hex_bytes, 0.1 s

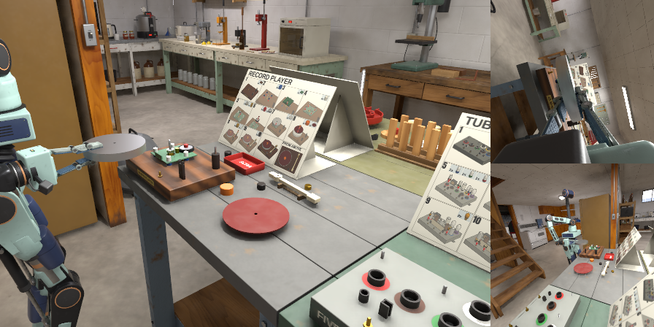R -418 374 935, 67 -1 74, 0 -100 -1, 16. Base. Camera 487, 0 40 92, 100 0 0

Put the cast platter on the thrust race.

7B783E8FC7F77EB801FFF800800800
